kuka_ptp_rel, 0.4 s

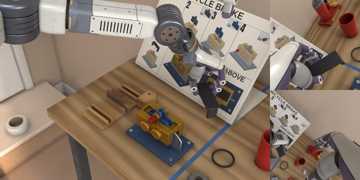R joints 107 21 -72 81 -110 97 -125, 622 -66 1319, 0 0 -100, 100 0 0, 96, tips 15 -12 123, 21 106 124, 4 106 125, -13 107 122, -28 104 102. L joints 88 17 -101 60 88 -43 9, 721 35 1002, 0 1 -100, -81 59 0, 32, tips 15 -23 124, 24 -69 125, 6 -70 125, -11 -42 56, -22 -42 51. Torso joints 770. Camera 131 -275 1554, 55 52 -65, 68 -74 -2

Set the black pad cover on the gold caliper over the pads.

R: PTP_REL {A1 -0.22, A2 0.14, A3 -0.07, A4 0.31, A5 -0.11, A6 -0.13, A7 0.17}
L: PTP_REL {A1 5.10, A2 4.33, A3 -4.21, A4 11.28, A5 -9.31, A6 -2.36, A7 21.84}
L: GRIP(16.7)
SET_torso({t1 2.3})
